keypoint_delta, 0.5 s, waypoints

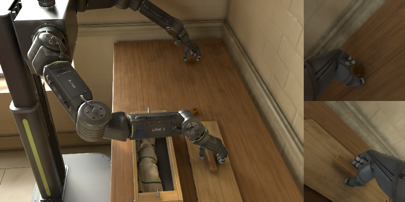R 205 864 776, 0 100 0, 100 0 5, 45, tips 13 10 105, 18 68 105, 3 68 105, -11 69 102, -23 70 92. L 206 876 1455, 0 100 0, -100 0 -7, 33, tips 13 -8 104, 13 -70 105, 5 -36 63, -8 -34 56, -18 -33 50. Base. Camera 893, 0 62 78, 100 0 0

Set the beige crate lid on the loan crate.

R500506501496500498505500500t500499500i500500500m500500500r500500500l500500500 L500507499495500499504500501t500501500i499500500m500500500r500500500l500501501 B501500500
